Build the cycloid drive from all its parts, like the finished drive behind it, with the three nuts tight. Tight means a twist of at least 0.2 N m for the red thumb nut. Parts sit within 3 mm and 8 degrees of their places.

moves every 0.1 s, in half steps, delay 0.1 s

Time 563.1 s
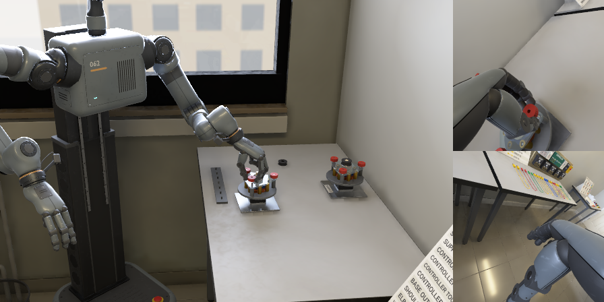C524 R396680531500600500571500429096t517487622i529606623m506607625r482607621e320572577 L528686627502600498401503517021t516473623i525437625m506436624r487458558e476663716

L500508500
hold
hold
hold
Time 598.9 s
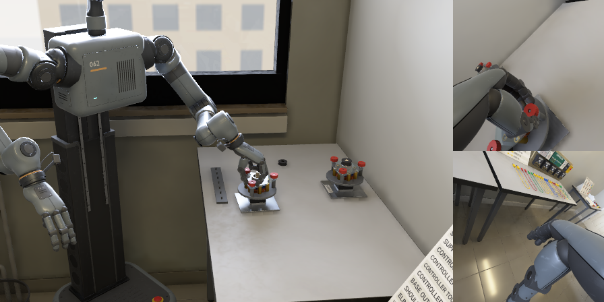C524 R396680531500600500571500429096t517487622i529606623m506607625r482607621e320572577 L528690628500600500401500511021t517472623i525434624m506435624r487460563e485657718

L500498503498604501500t501490498i499506499m500504499r500500497
L500500503498606501500t501489497i499507498r500500497e545422569
L500500503498606501500
L501498504500604503500t501489497i499508498m500505498r500499498
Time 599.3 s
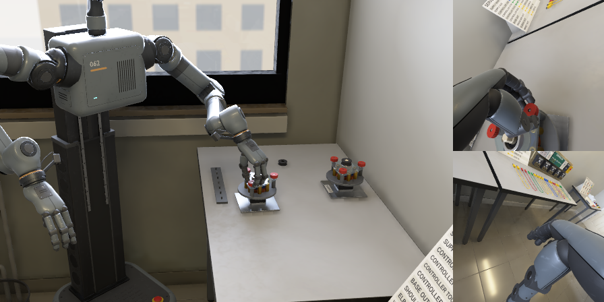C524 R396680531500600500571500429096t517487622i529606623m506607625r482607621e320572577 L528690628500600501434500575020t517471623i525434624m506434624r487460559e492644735

L501500504500598503500m500506498
L502500503500594503500e543440480
L502500503500592503500r500499499
L502500503500594503500
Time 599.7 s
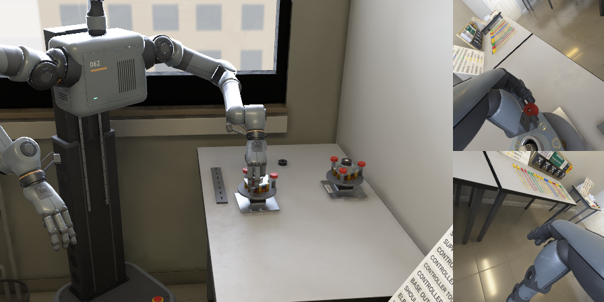C524 R396680531500600500571500429096t517487622i529606623m506607625r482607621e320572577 L528690628500600501502499600020t517470623i525434624m506435624r487459558e503628736

L501498502500600503500
L501498502500604503500
L501498502501606502500
L501498502500606500500
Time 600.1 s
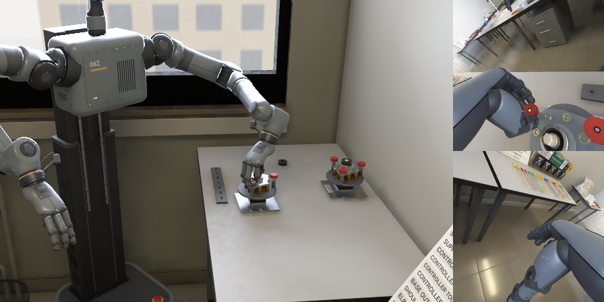C524 R396680531500600500571500429096t517487622i529606623m506607625r482607621e320572577 L528690628500600500568500574020t517470623i525434625m506434624r487458557e508627722

L501498502500606500500
L500498500502604499500
L500498500503592500500
L501498502503574500500t502490498i499507499m500505499r500499500
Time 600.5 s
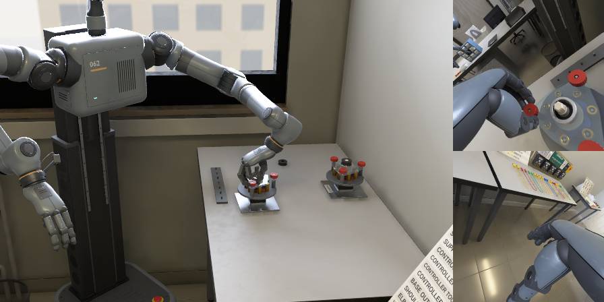C524 R396680531500600500571500429096t517487622i529606623m506607625r482607621e320572577 L529691628500600499600500504020t516471623i525434624m506435624r487458557e510627700

L501498502500546500500t501495499i500503499m500502499
Lt500500499i500499500m500499500r500501500
L500498503502490499500t500501500r500501500
L500498503502472499500t500501500i500498500m500498500
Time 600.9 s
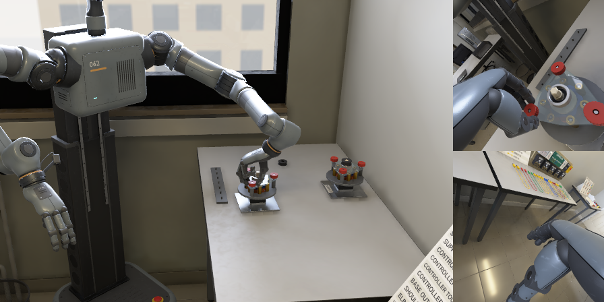C524 R396680531500600500571500429096t517487622i529606623m506607625r482607621e320572577 L529690628499600500595501468022t516472623i525434625m506434624r486457557e510626691

L500500503500442500500t500502500i500498500m500498500e507502548
L498500501499412498500t500503500i500496500m500496500
L497500502499396498500t500504500i500496500m500496500r500501504
L497500502498392501500t501504500r500501505
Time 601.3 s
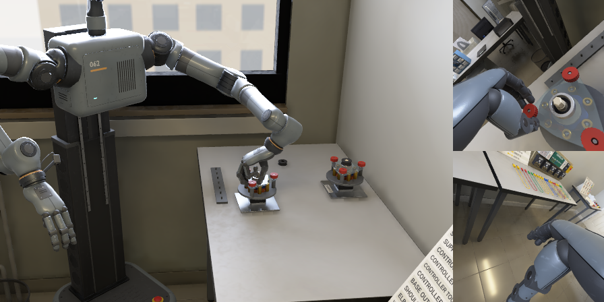C524 R396680531500600500571500429096t517487622i529606623m506607625r482607621e320572577 L529690628501600501600499508027t516474623i526431625m506431625r487458557e511627701

L498500501498390501500r500501505
L499500498497390500500r500501506e485490605
L499500498499392498500
L497500500497398500500r500500503
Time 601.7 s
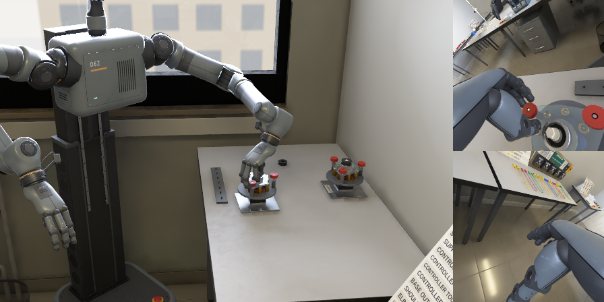C524 R396679531500600500571500429096t517487622i529606623m506607625r482607621e320572577 L529691629500600501563499578033t517478623i526428625m506428625r487460563e508628723

L496500498497402500500e466518564
L495498496497404500500
L496498495496402498500e452560529
L496498495498398497500
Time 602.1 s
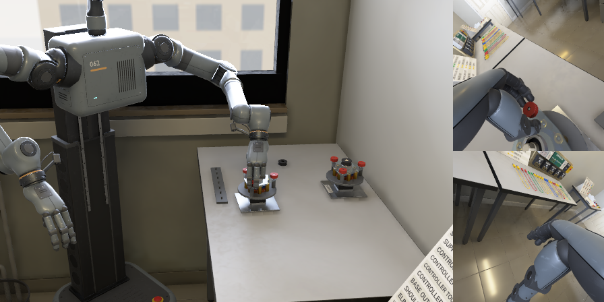C524 R396679531500600500571500429096t517487622i529606623m506607625r482607621e320572577 L528691629499600502495498600033t517478623i526428625m506428625r487460566e502630736

L498498497499394498500t500498501i500502500m500502500
L499498496498392497500t500497500
L500500497499390496500t500501500i500501500m500501500
L500500497500390497500t499500500m500501500
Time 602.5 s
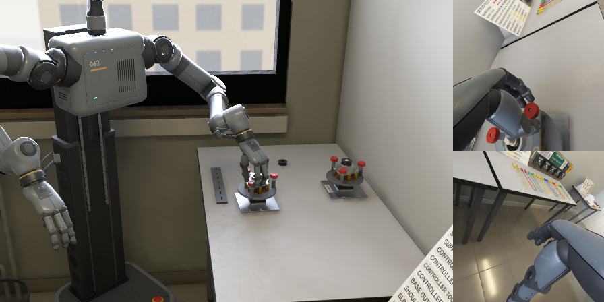C524 R396679531500600500571500429096t517487622i529606623m506607625r482607621e320572577 L528691628499600500427499568031t517477624i526430625m506429625r487460566e491647733

L500498497500396497500
L499498498502418499500t500499500e479534420
L498498497502444499500
L499500498502472499500
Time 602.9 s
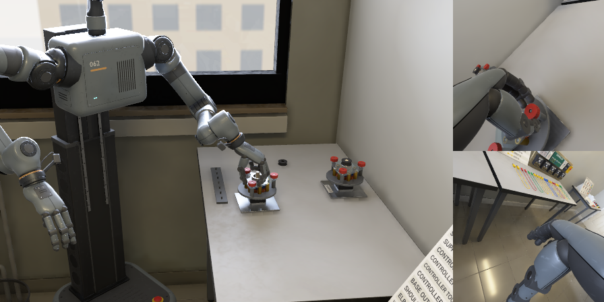C524 R396680531500600500571500429096t517487622i529606623m506607625r482607621e320572577 L528691628499600500400499502030t516477623i526430625m506430625r487460566e483658716

hold
hold
hold
Lt500497500i500504500m500504500
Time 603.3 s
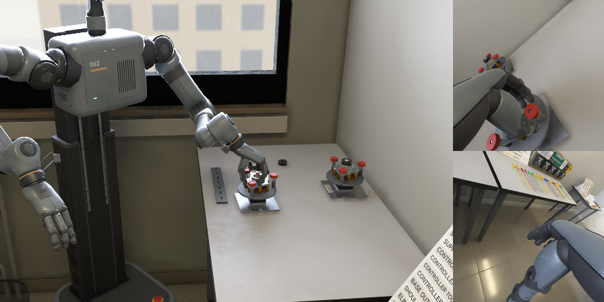C524 R396679531500600500571500429096t517487622i529606623m506607625r482607621e320572577 L528691628500600500401500490030t517476623i526430625m506430625r487460566e483659712

L500500500497502500500t500496500i500505500m500505500
Lt500496500i499505500m500505500
L500500500500504500500t500501500i499505500m500505500
L500500500500518500500i500501500m500505500
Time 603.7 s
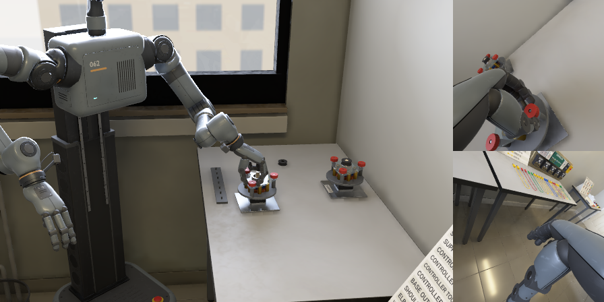C524 R396680531500600500571500429096t517487622i529606623m506607625r482607621e320572577 L528691628500600499400500491023t517474624i525434625m506435625r487460566e483659713

L500500500500538500500t500497499i500502499m500501499
L500500500500564500500t501491498i500504498m500502498r500500499
L498500501500584500500t501490498i500505498m500503498r500500497e528458579
L500498503498592501500i500505499m500504498
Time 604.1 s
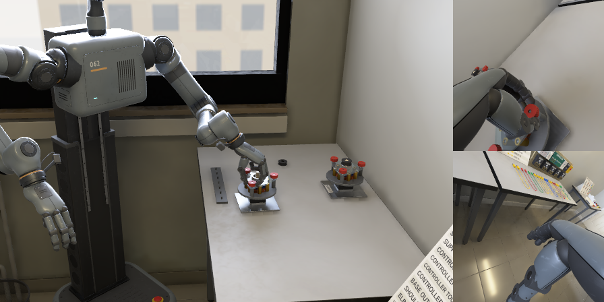C524 R396680531500600500571500429096t517487622i529606623m506607625r482607621e320572577 L529691628500600500402500518021t517474623i525435624m506437624r487460566e485657720

L500498503498594501500t500491498i500506499m500505498r500500497
L498500501498596501500t500490498i499507499r500500497
L498500501498596501500t500489497i499507498m500506498r500500497
L500498503498596501500r500500497
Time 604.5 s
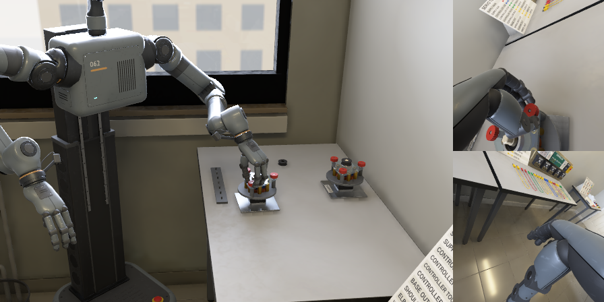C524 R396680531500600500571500429096t517487622i529606623m506607625r482607621e320572577 L528691628500600500436500577019t517472623i525435625m506437624r487460562e492644735

L500500503498594501500r500500497
L501500502500592500500t500490498
L501498502500590500500
L501498502498580501500r500499499
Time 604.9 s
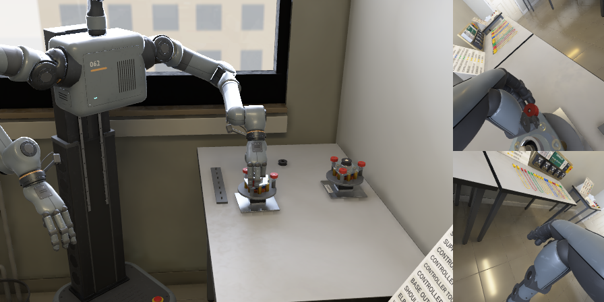C524 R396680531500600500571500429096t517487622i529606623m506607625r482607621e320572577 L528691628501600500501500600019t517472623i525435624m506437624r487460558e503628736

L501498502500566503500t500492498i500506499m500505498
L498498501500540503500t500497499i500502499m500502499
L498498501501512502500t500501500i500499500m500499500r500501501
L498498501500488500500m500498500
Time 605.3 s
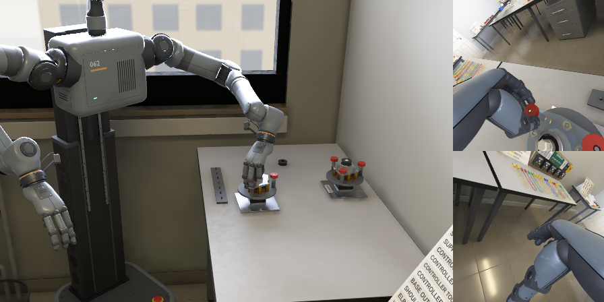C524 R396680531500600500571500429096t517487622i529606623m506607625r482607621e320572577 L528691628500600499546501589020t518472623i525435625m506437624r487459557e507627728

L498498501500470500500t499502500i500498500m500498500
L501500502502444499500t499502500i500498500m500498500
L501500502502422499500t500501500i500499500
L498500501500412500500t500501500i500498500m500498500e471522540
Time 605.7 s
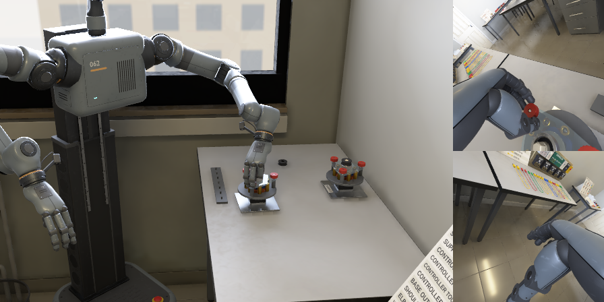C524 R396680531500600500571500429096t517487622i529606623m506607625r482607621e320572577 L528691628500600500525500597025t517474623i525432625m506434624r487460558e505626732

L497500500497410500500
L499500498497408500500m500499500
L500500497499406498500m500498500r500500502
L500498497499416498500t500501500r500500505
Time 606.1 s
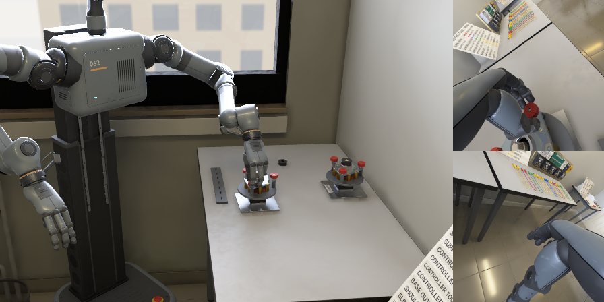C524 R396679531500600500571500429096t517487622i529606623m506607625r482607621e320572577 L528691628499600500461500592027t517475623i526430625m506432624r487460558e498634738

L500500497499434498500r500500506
L500500500502460499500r500500505
L501500502502484499500r500500503
Lr500500502
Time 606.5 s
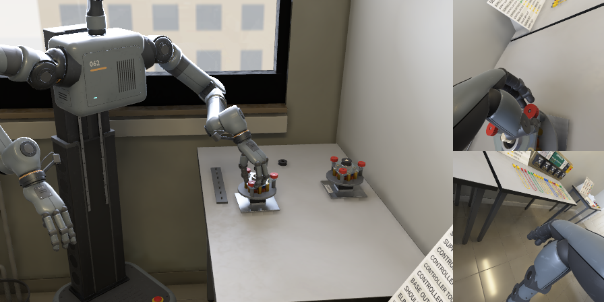C524 R396680531500600500571500429096t517487622i529606623m506607625r482607621e320572577 L528691628499600499422500563029t517476623i526430625m506430624r487460565e491646733

hold
hold
hold
L499500498
L499500498502500499500t501494499i500503499m500503499r500500499
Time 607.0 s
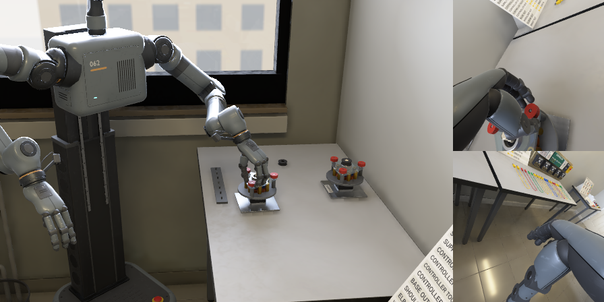C524 R396680531500600500571500429096t517487622i529606623m506607625r482607621e320572577 L528691628500600499422500562029t517476623i526430625m506430624r487460566e491646733

L499502498t500499500i500502500m500502500r500500501
Lt500497500i500504500m500504500
Lt500502501m500504501
Li500504500m500504500
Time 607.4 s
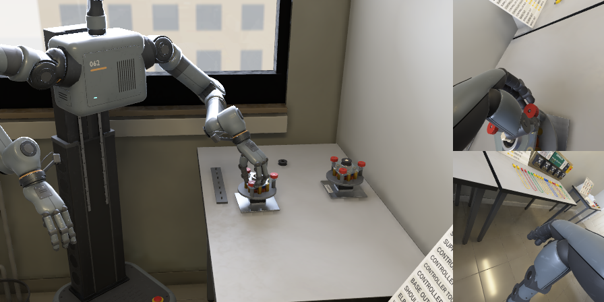C524 R396679531500600500571500429096t517487622i529606623m506607625r482607621e320572577 L528691628500600500422500562025t517474623i525433625m506433624r487460567e491646732

Lt500502500i500499500m500502500r500500499
Lt501487497i500505499m500505498r500500498
Lt502475492i499511496m500510495r500500497
Lt503473491i499513496m500512495r500500497
L500498500t502477492r500500497
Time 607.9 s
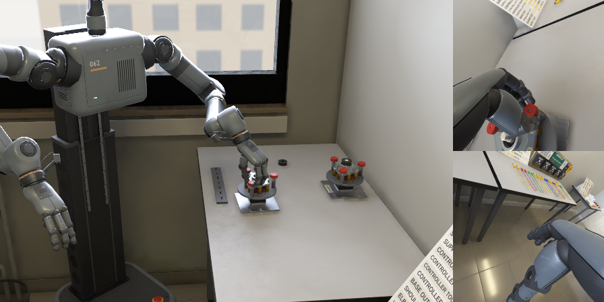C524 R396680531500600500571500429096t517487622i529606623m506607625r482607621e320572577 L528691628500600500422500562019t517472623i525436624m506436624r487460565e491646732

Lt502479494i499511497m500510496r500500497
Lr500500497
Lr500500497
L500498500500504500500
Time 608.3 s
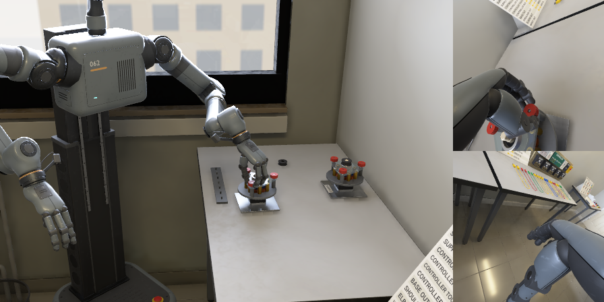C524 R396680531500600500571500429096t517487622i529606623m506607625r482607621e320572577 L528691628500600500422500562019t517472623i525436624m506436624r487460561e491646732

L500498500500528500500r500499497
L500498500500554500500
L500498500500568500500
L500498500498570501500r500499499
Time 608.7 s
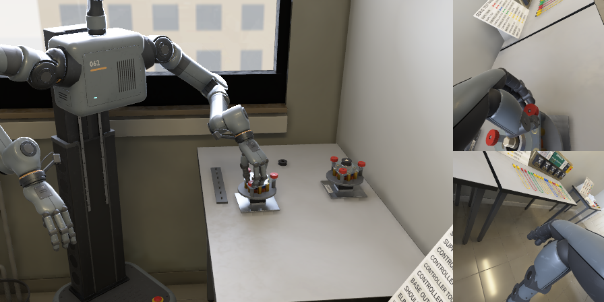C524 R396679531500600500571500429096t517487622i529606623m506607625r482607621e320572577 L528691628501600500441500580019t518471623i525436624m506437624r487459558e494642735

L500498500498570501500t500476492i499512496m500511496
L500498500500570500500t500473490i499514495m500512495r500499499
L500500500500570500500t500471488i499516494m500513494r500499499
L498500501501568502500
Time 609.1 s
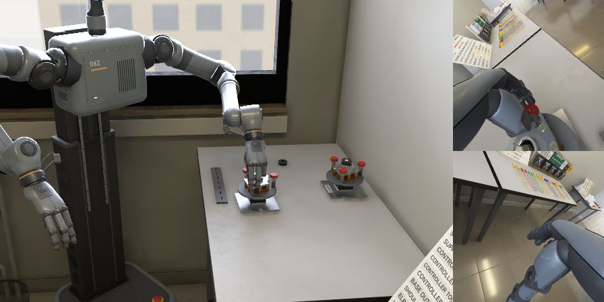C524 R396679531500600500571500429096t517487622i529606623m506607625r482607621e320572577 L528691628501600500488500599017t520471623i525436624m506438624r487458557e501629737

L497498500501554502500t498471488
L497498500498538501500
L497498500498524501500
L498498501502492499500t496472488
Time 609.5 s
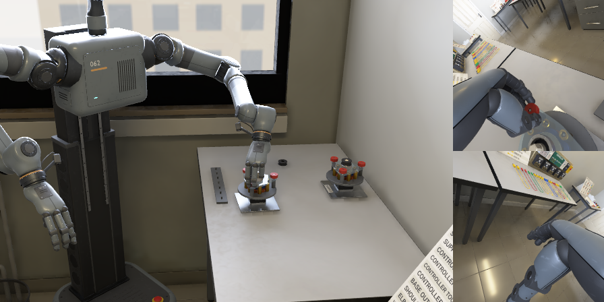C524 R396680531500600500571500429096t517487622i529606623m506607625r482607621e320572577 L528691628500600499523501597017t522470623i525435624m506438624r486457556e506624733

hold
hold
Lt496472488
hold
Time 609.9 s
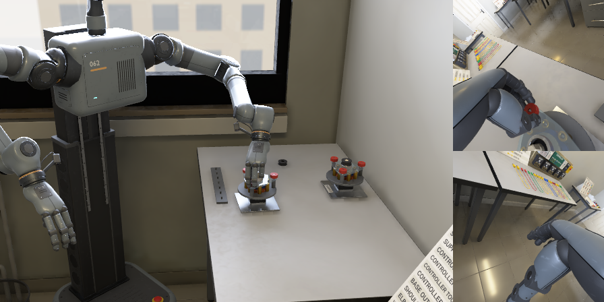C524 R396680531500600500571500429096t517487622i529606623m506607625r482607621e320572577 L528691628501600500517500599017t520470623i525435624m506438624r486457556e506624733

L500498500500504500500
L497498500498514501500
L497496500498518501500
L497496500500512503500t495472489
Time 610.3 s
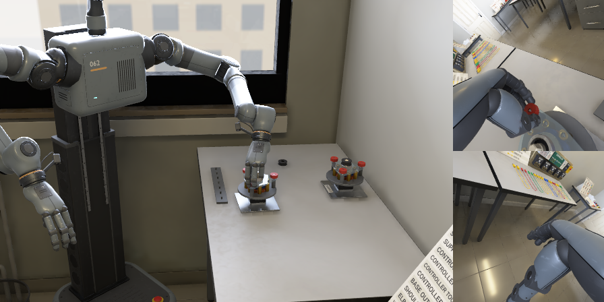C524 R396680531500600500571500429096t517487622i529606623m506607625r482607621e320572577 L528691628500600499522500597017t520470623i525435624m506438624r486457556e506624733

hold
hold
L497496500500496500500t497476491i499514495m500511495
L497498500500490500500t498490497i500506498m500505498
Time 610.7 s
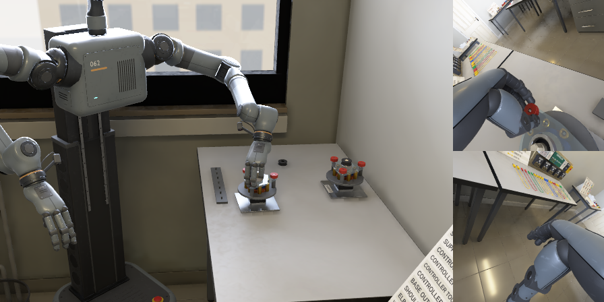C524 R396680531500600500571500429096t517487622i529606623m506607625r482607621e320572577 L528691628499600500524501597017t519471623i525435624m506438624r486457556e506624732

L498498501500484500500t501500500i500499500m500499500
L498498501500484500500t501501500
L497498500500486500500t500501500i500498500m500499500
L497498500500488500500t500501500i500498500m500498500
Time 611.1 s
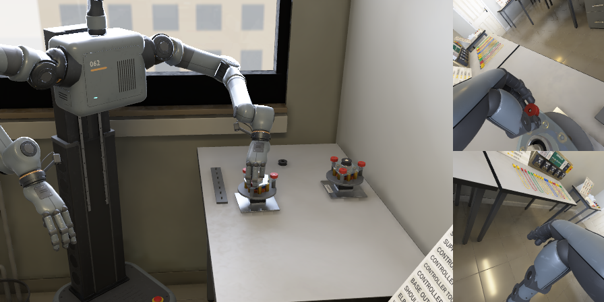C524 R396679531500600500571500429096t517487622i529606623m506607625r482607621e320572577 L528691628499600499513501599022t519473623i525434624m506436624r486457556e505624734

L498500501500490500500t500504500i500496500m500495500r500500501
Lt499505500i500496500m500493500r500501505
L500500500500496500500m500495500r500503506
L500496500t498502500i500498500r500502507
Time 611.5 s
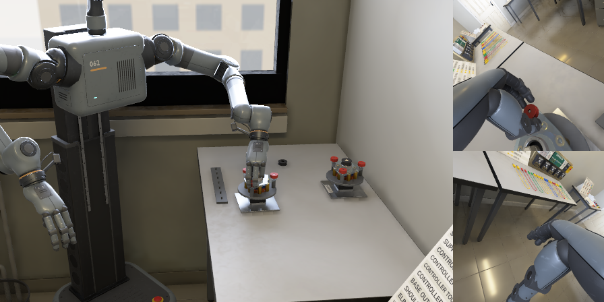C524 R396679531500600500571500429096t517487622i529606623m506607625r482607621e320572577 L528690628499600499507501600031t518477624i526430624m506430624r487458559e505624735

L500482500t499506500i501493500m500493500r500501505
L501466504t499508500i501491500m500491500r500500504
L507450520
L518446539
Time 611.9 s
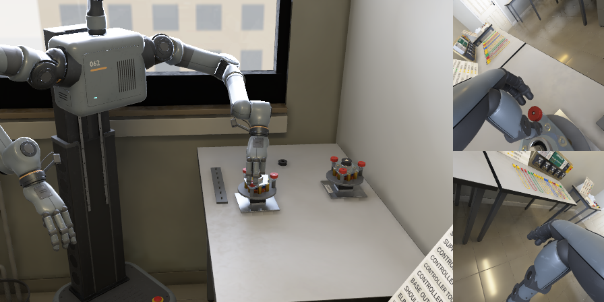C524 R396680531500600500571500429096t517487622i529606623m506607625r482607621e320572577 L528685628499600499506501600046t517484624i526422624m506422624r487460566e505622736

L528464566
L536488589
L540502598
L541508599500502500500
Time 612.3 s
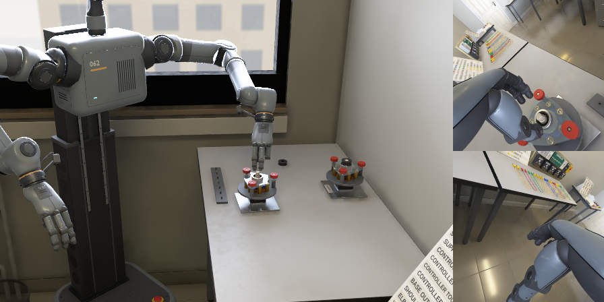C524 R396680531500600500571500429096t517487622i529606623m506607625r482607621e320572577 L534679644500600499506501600050t517486624i527420624m506420624r487460567e503611745

L542516597
L540522595
L539526593e484474522
L539530593e487482515
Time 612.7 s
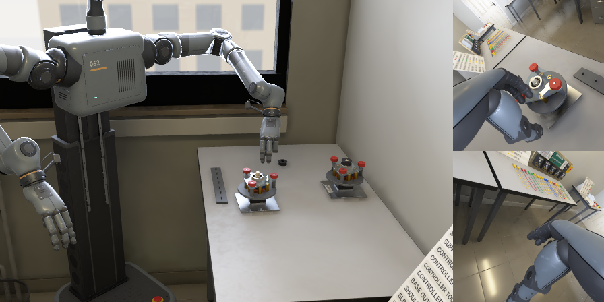C524 R396680531500600500571500429096t517487622i529606623m506607625r482607621e320572577 L542683665500600499507501600050t517486624i527420624m506420624r487460567e498601754

L539532593
L538532595
L538532595502502499500
L538532595
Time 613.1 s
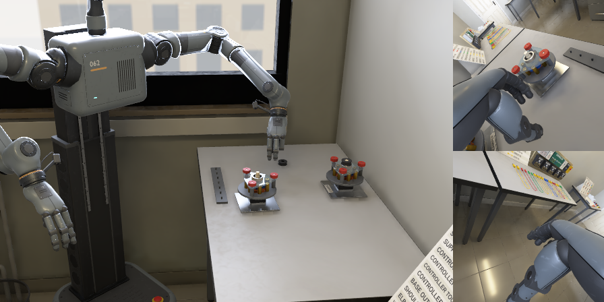C524 R396679531500600500571500429096t517487622i529606623m506607625r482607621e320572577 L550690685500600499507501600050t517486624i527420624m506420624r487460567e495599757

L539532593
L539532593501502502500
L539532593e499536496
L538534592
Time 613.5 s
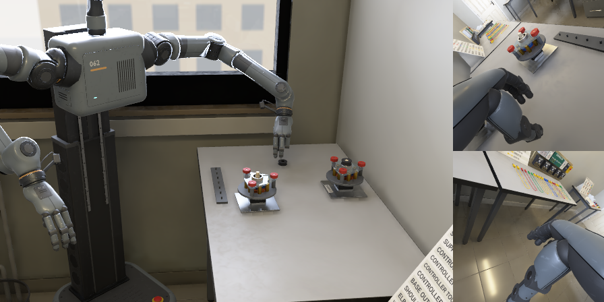C524 R396679531500600500571500429096t517487622i529606623m506607625r482607621e320572577 L558697705500600499509501600050t517486624i527420624m506420624r487460567e492607759

L535538584
L528542569
L517540542
L506534518
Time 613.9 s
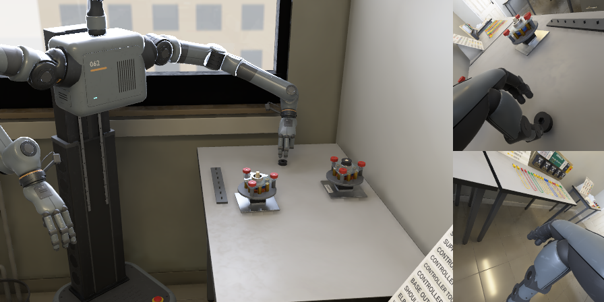C524 R396679531500600500571500429096t517487622i529606623m506607625r482607621e320572577 L565705722499600499509501600050t517486624i527420624m506420624r487460567e493616756

L502518506
L500506500
L500500500
hold
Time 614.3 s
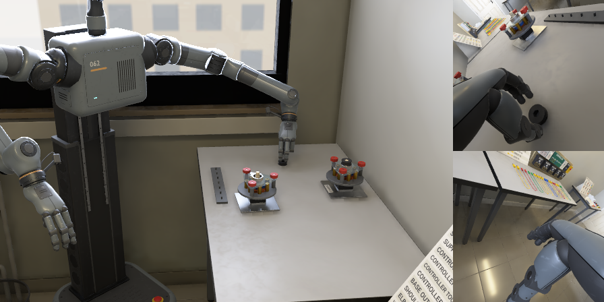C524 R396680531500600500571500429096t517487622i529606623m506607625r482607621e320572577 L565709723499600499509501600050t517486624i527420624m506420624r487460567e494620754

hold
hold
L500512497500502500500t500497500i500501500m500501500
L499524496t500493500i500503500m500502500r500500498
L499530496t500499500i500501500r500500501
